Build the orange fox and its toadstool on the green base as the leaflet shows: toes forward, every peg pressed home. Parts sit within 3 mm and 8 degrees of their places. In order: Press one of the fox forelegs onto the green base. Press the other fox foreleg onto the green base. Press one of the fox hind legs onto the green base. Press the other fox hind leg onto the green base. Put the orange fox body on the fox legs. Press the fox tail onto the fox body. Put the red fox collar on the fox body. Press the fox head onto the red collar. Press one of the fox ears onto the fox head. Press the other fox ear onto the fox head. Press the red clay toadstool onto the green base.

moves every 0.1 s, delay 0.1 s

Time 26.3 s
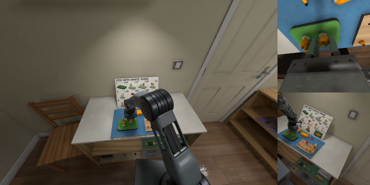C542 R482675360498600501600502507032e514566306

hold
R500500501500500500514
R500500501500500500511
hold
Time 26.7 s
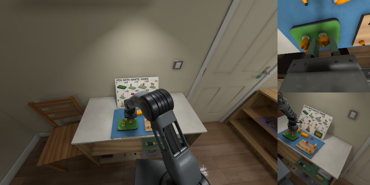C542 R482675360498600501600502507035e514566306

hold
hold
hold
hold
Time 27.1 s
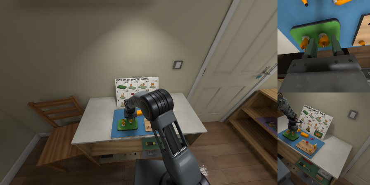C542 R482675360498600501600502507043e514566306

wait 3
R500489500
R502479500500502500500
R515476498500511500500
R531480496500522499500
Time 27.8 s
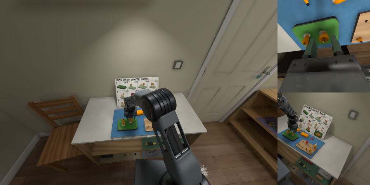C542 R485668360498600501600502500043e517562303

R546487494500531499500
R554494493500537500500
R557498493499539500500
R558500492499540499500
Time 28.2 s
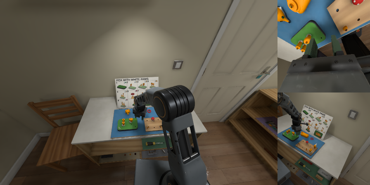C542 R507664357499600501587502450043e527555298

R557501492499540499500
R556501492500540499500
R556501493500540500500
R556501492499539500500
